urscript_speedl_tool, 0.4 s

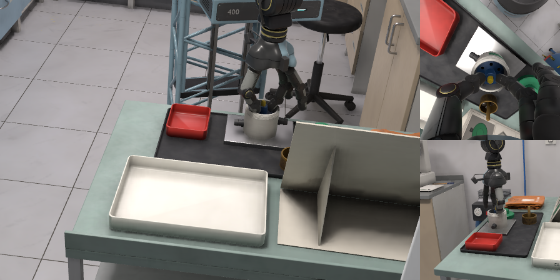R 195 825 1478, 0 100 0, 88 0 48, 18, tips 0 -21 175, 30 94 176, 0 20 178, -30 94 176. Camera 920, 4 54 84, 100 -8 0

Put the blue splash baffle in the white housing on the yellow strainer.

speedl(in_tool([0.002, 0.000, -0.002, 0.00, 0.00, 0.00]), a=5)
rq_move(218)
set_thumb([0.000, -0.008, 0.000])
set_index([0.000, 0.000, 0.000])
set_middle([0.000, 0.008, -0.002])
set_ring([0.000, 0.000, 0.000])
